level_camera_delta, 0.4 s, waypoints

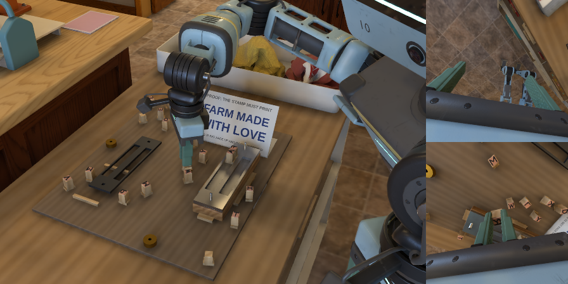R -50 626 796, -3 100 1, -27 -2 96, 15. L 166 408 234, 0 100 0, -23 0 97, 110. Base. Camera 737, 1 59 81, 100 -2 0

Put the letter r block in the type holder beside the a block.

R580520545505412501495 L500500500 B499500500
